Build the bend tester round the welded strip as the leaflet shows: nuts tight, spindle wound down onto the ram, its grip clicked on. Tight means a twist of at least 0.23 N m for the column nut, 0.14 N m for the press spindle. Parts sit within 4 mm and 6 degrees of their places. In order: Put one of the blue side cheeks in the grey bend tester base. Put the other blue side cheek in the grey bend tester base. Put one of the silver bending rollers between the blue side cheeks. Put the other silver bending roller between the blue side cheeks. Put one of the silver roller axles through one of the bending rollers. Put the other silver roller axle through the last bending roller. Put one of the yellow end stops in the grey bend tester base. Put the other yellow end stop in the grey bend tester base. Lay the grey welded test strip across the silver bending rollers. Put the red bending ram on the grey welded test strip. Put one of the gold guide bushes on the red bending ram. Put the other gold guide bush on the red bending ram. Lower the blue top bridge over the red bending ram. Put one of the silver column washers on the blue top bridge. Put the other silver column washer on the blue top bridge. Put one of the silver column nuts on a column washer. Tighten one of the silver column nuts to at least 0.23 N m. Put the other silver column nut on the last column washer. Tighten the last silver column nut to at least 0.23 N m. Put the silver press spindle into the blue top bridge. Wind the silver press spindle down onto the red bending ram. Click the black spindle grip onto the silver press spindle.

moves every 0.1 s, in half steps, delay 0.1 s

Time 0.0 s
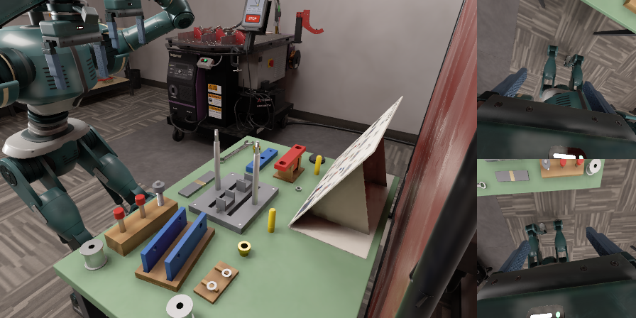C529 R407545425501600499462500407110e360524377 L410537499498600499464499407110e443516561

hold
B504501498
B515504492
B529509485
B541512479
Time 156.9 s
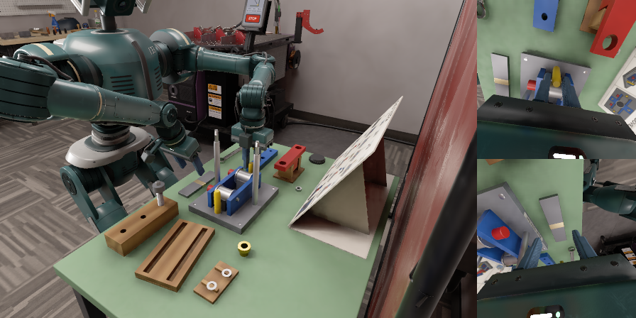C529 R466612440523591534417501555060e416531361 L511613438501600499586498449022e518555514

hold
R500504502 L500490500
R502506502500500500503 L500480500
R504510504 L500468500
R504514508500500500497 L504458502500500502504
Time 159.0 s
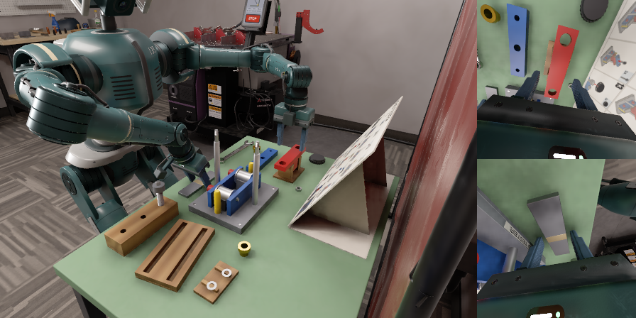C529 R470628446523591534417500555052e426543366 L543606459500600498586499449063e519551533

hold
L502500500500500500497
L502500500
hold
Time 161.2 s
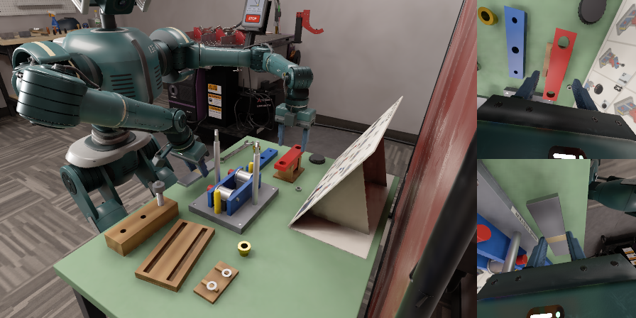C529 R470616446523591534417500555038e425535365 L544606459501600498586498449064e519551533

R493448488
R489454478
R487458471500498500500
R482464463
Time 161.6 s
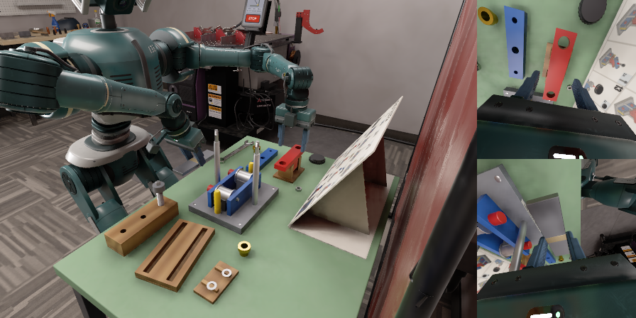C529 R469605442523591534417500555038e418529363 L544606459501600498586498449064e519551533

R480468457e441486477
R478470453
R480472453500498500500
R482474453
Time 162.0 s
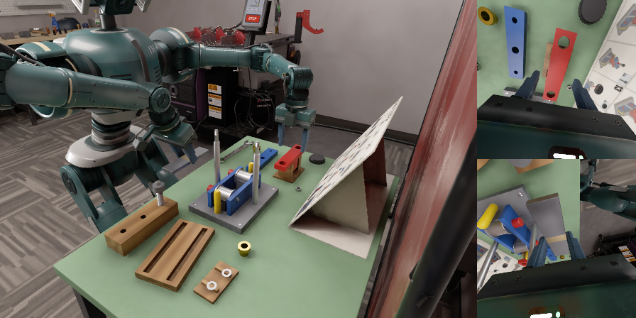C529 R464599432523591534416500554038e405526358 L544606459501600498586498449064e519551533

R486476453
R496478456
R504482458
R512486459500498500500
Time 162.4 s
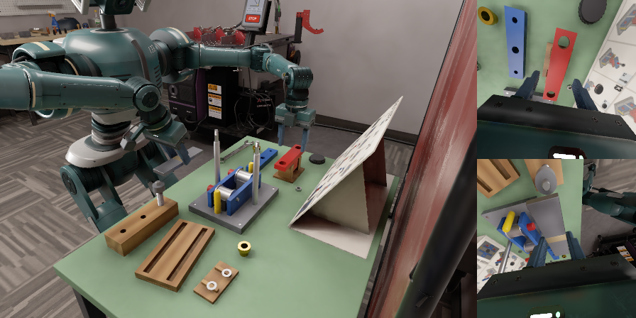C529 R462594421522591535416500554038e391528354 L544606459501600498586498449064e519551533

R520488461e490498498
R530492463
R539494466
R545498468
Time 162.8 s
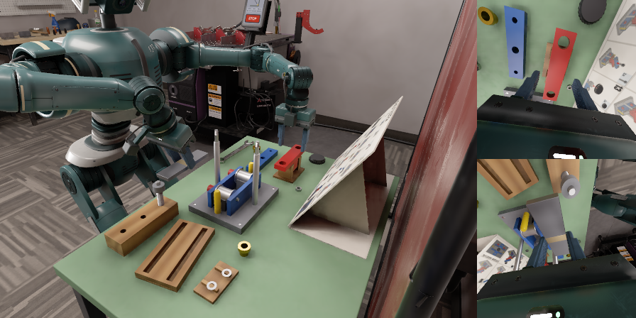C529 R467592414522591535415500553038e391528353 L544606459501600498586498449064e519550533

R549498470
R549500474
R547502480
R544504490
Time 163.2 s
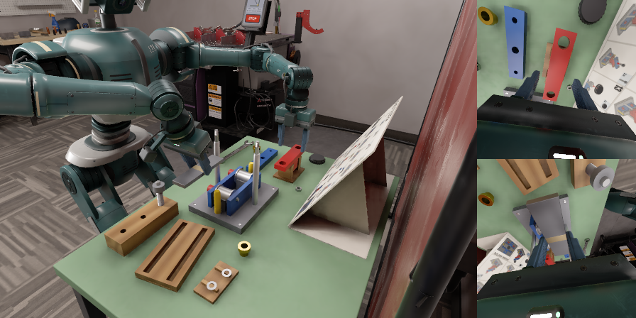C529 R479593407522591535415500553038e399530354 L544606459501600498586498449064e519551533

R540504500
R539508514e541496514
R537510524
R534512535
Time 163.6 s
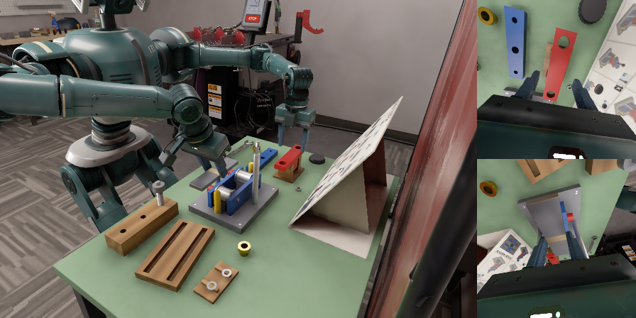C529 R488595409522591535415500553038e408530357 L544606459501600498586498449064e519551533

R532514543
R530516547
R530516547
R524516537
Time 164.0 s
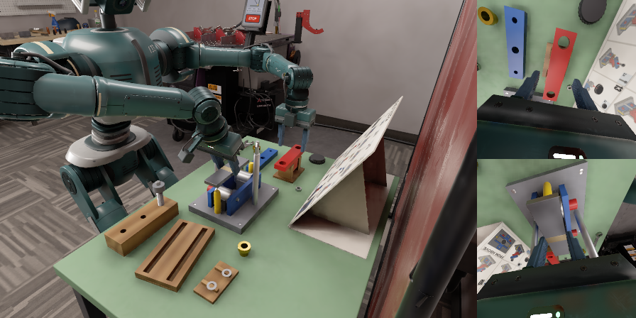C529 R495599419522591535415500553038e418531362 L544606459501600498586498449064e519551533

R517516527
R511514518
R507512512
R504506506
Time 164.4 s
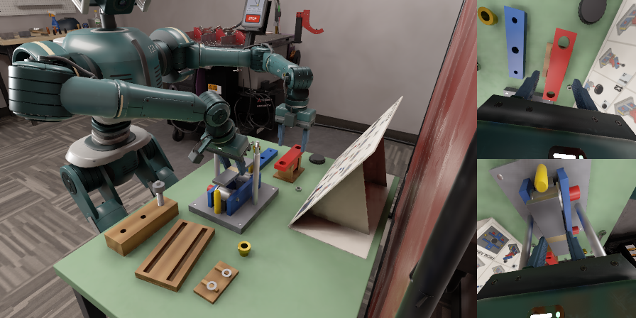C529 R498603424522591535415500553038e423533365 L544606459501600498586498449064e519551533

R502502502
hold
hold
R498498500
hold
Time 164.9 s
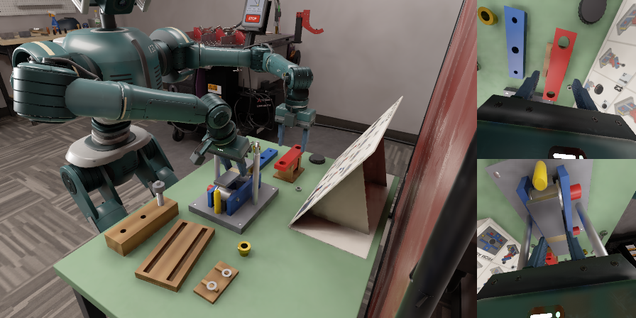C529 R498604424522591535415500553038e423533365 L544606459501600498586498449064e519551533

R500498500
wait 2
R500498500
R500500500
R500504500
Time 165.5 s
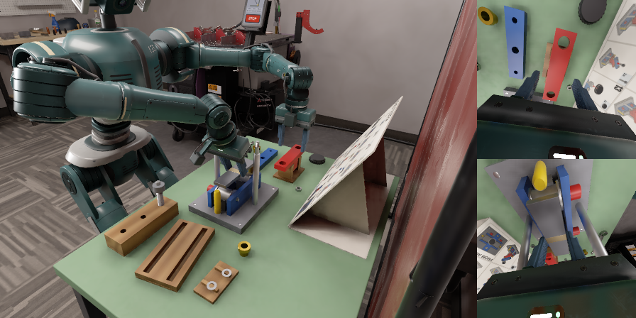C529 R499604424522591535415500553038e424533365 L544606459501600498586498449064e519551533

R500508502
R498510502
R498510500
R500510500e504498504
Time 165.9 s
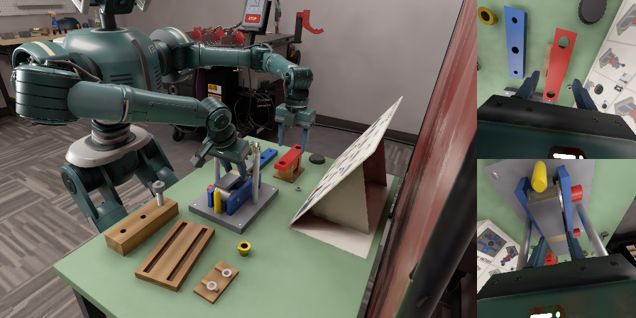C529 R499606425522591535415500553038e424534365 L544606459501600498586498449064e519551533

R500510500
R500508500
R500506500
R500504500
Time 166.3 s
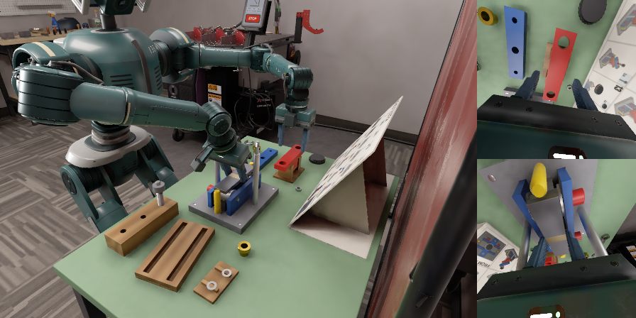C529 R499609425522591535415500553038e425535366 L544606459501600498586498449064e519551533

hold
hold
R498498500
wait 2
R500498500
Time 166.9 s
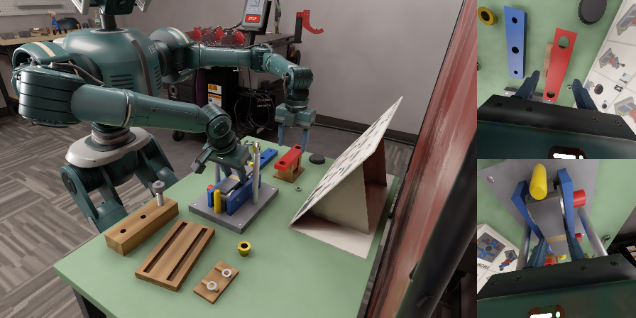C529 R499609425522591535415500553038e425535366 L544606459501600498586498449064e519551533

hold
hold
R500500502500500500514
R500500502500500500511
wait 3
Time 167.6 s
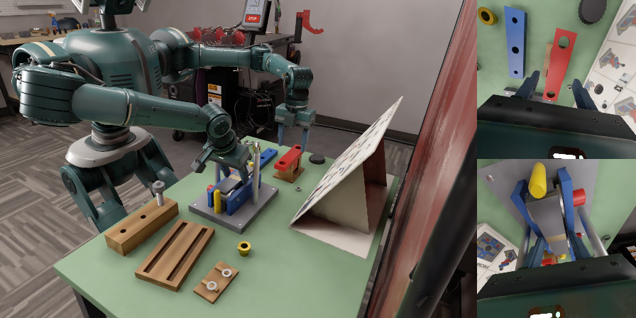C529 R499609425522591535415500553049e425535366 L544606459501600498586498449064e519551533

hold
R498492496 L500502500
R494482490
R491470484 L500504500
R487462481 L500508500500500500503
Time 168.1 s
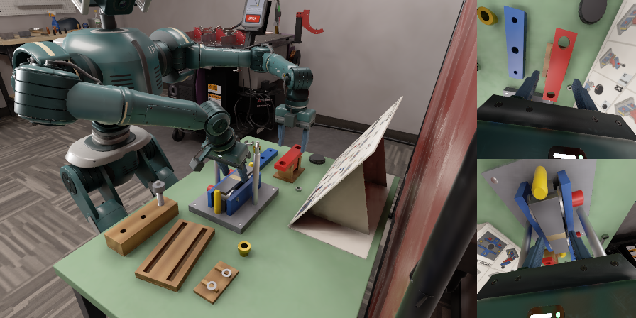C529 R497606423522591535415500553049e423534364 L544607459501600498586498449064e519551533

R485458473498500500500 L500510500
R482462465494500504505 L500510500500500500496
R480474455490500506500 L500510500
R478486447486500509500 L500512502
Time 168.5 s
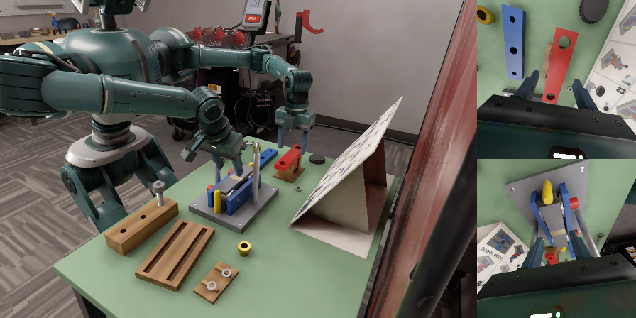C529 R493598415520593531415501553054e416529362 L544609459501600498586498449062e519552533

R477494441484500511500 L500512500
R479500437482500511500 L500510500
R487504439482500511500e496484502 L500510500
R499508442484500511500 L500510500
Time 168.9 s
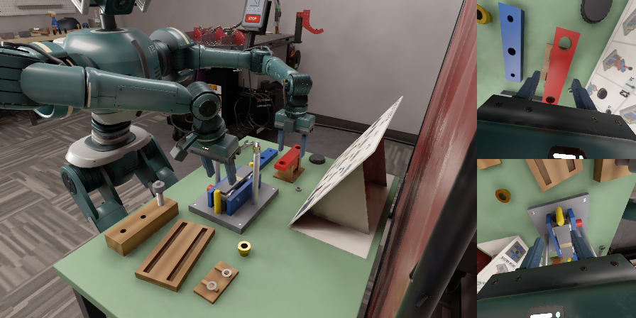C529 R489598402512597519415501553054e413526361 L544612459501600498586498449062e519553533

R513512443484500511503 L500510500500500500503
R524516445486500509500 L500510500500500500497
R530516447486500509496 L500510500
R532516449488500509500 L500510500
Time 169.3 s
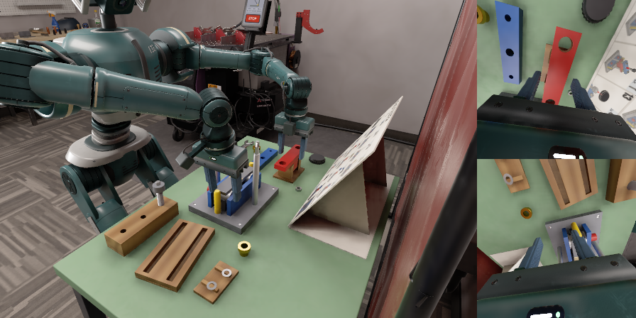C529 R494601389505600508415500553055e419527364 L544614460501600498586498449059e519554533

R534516448488500507500 L500510500
R534520450488500507500 L500510500
R528530461490500504500 L500510500
R523538469492500502500 L500510500500500500503
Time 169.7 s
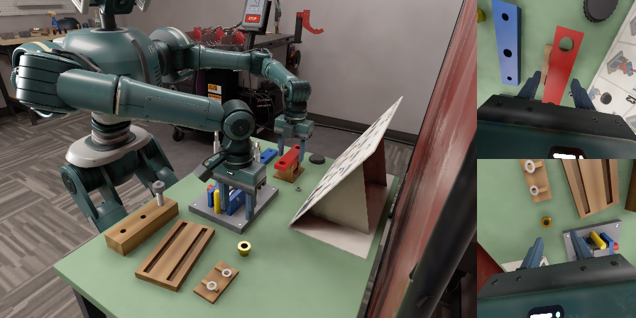C529 R501606379500600501415499553053e427532368 L544616460501600498586498449059e518555533

R513540479 L500508500
R508538490 L500506502500500500494
R506532494 L500506502
R504522496 L500504500
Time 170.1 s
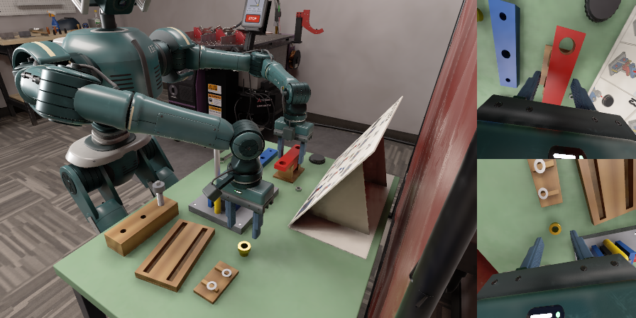C529 R503614376499600499415500553053e430537369 L544618460501600498586498449056e518555533

R502512498
R500506500
R500502500
R500502500
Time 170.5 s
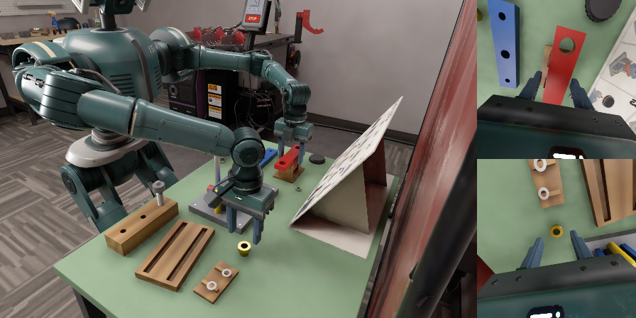C529 R503616375499600499415500553053e430538369 L544618460501600498586498449056e518556533

hold
hold
hold
L502500500500500500460
L502500500500500500460
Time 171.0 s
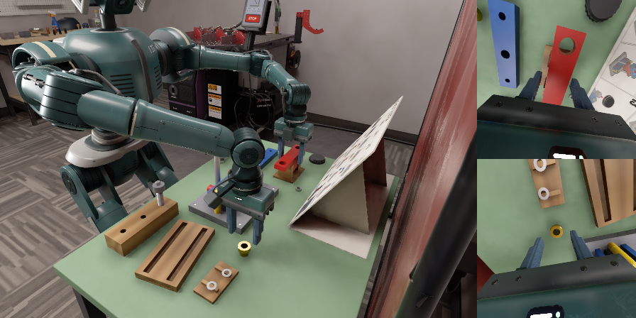C529 R503616375500600499415500553053e430538369 L544618460501600498586498449055e518556533

L500500500500500500460
L500500500500500500460
L500500500500500500490
L500500500500500500490
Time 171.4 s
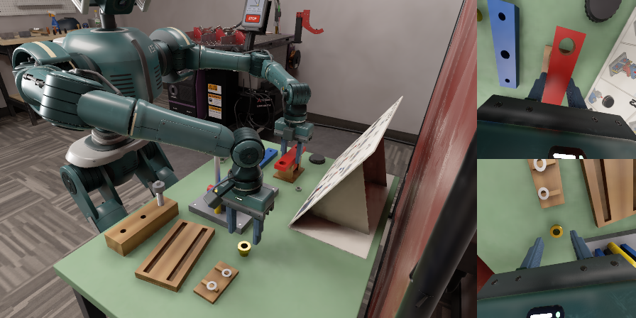C529 R503616375500600499415500553053e430538369 L544618460501600498586498449038e518556533

L500500500500500500490
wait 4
R500504500500500500503 L500490500
R500506500500500500497 L500478500
R500510500 L500460498
R498514500500500500497 L500442498
R498518500 L500426498
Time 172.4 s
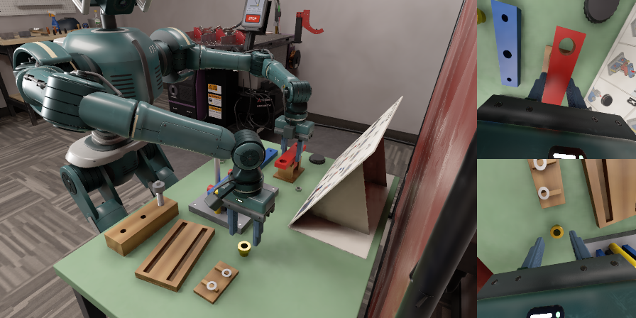C529 R503618375499600499415500553048e431539370 L544613460500600498586499449038e519553533

R498520500 L498424498
R498520500 L496430496500504500500
R500520500500500500497 L492438494500510500500
R500518500 L490446490500516500500
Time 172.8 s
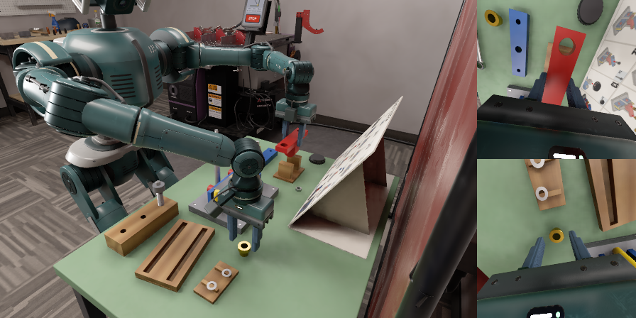C529 R503623375499600499415500553045e431542370 L543599459500600498585499447038e519548533

R498516500 L485454489500522500500
R498510500 L481460487500526498500
R500506500 L477466485500530498500
R500504500 L475470485500534500500
